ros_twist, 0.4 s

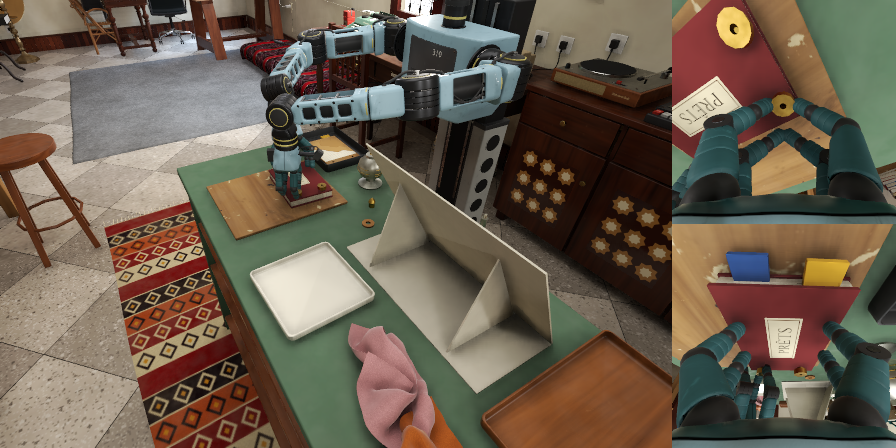R 538 -33 56, 0 39 -92, -100 -2 0, 80, tips 19 -48 131, 19 48 131, -19 48 132, -19 -48 131. L 595 68 49, 0 0 -100, 52 85 0, 17, tips 19 15 130, 19 -18 131, -19 -5 126, -19 6 127. Base. Camera 892 888 621, -37 -69 -62, -88 47 0

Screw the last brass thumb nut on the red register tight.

right_twist: {linear: {x: 0.000, y: 0.000, z: 0.000}, angular: {x: 0.00, y: 0.00, z: 0.00}}
right_gripper: {position: 0.066}
right_thumb: {thumb_x: 0.000, thumb_y: 0.000, thumb_z: 0.000}
right_index: {index_x: 0.000, index_y: 0.000, index_z: 0.000}
right_middle: {middle_x: 0.000, middle_y: 0.000, middle_z: 0.000}
right_ring: {ring_x: 0.000, ring_y: 0.000, ring_z: 0.000}
left_twist: {linear: {x: -0.040, y: -0.013, z: -0.001}, angular: {x: -0.01, y: -0.01, z: -2.20}}
left_gripper: {position: 0.002}
left_thumb: {thumb_x: 0.000, thumb_y: 0.000, thumb_z: 0.000}
left_index: {index_x: 0.000, index_y: 0.000, index_z: 0.000}
left_middle: {middle_x: 0.000, middle_y: 0.000, middle_z: 0.000}
left_ring: {ring_x: 0.000, ring_y: 0.000, ring_z: 0.000}
cmd_vel: {linear: {x: 0.000, y: 0.000}, angular: {z: 0.000}}
